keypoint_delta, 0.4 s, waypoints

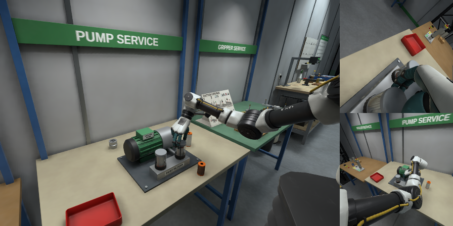R 73 454 756, -5 100 4, -58 0 -82, 49, tips 16 11 125, 24 75 125, 7 75 125, -10 43 56, -22 42 51. Base. Camera 593, 1 35 94, 100 -4 0

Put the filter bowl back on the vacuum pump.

R493502500523500462497500546t501534493i498483496m500483495r500500500l501499501 B500500500
